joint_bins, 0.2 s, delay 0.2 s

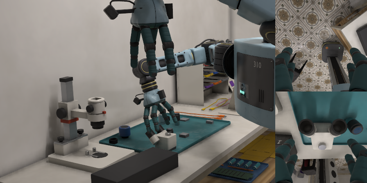R joints 95 112 -102 122 102 -93 153, 254 -415 100, -20 28 -94, -80 -60 0, 106, tips 19 -61 131, 19 61 131, -19 61 131, -19 -61 131. L joints 132 34 -102 65 -63 115 -56, 494 237 430, 0 0 -100, 0 -100 0, 112, tips 19 66 131, 19 -66 131, -19 -66 131, -19 66 131. Torso joints 625. Base. Camera 773 1108 567, -27 -94 -20, -96 28 -5

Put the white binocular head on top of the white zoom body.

123 125 122 125 125 138 126 242 128 128 128 128 128 128 128 128 128 128 128 128 128 128 128 128 128 128 128 255 128 128 128 128 128 128 128 128 128 128 128 128 128 128 128 128
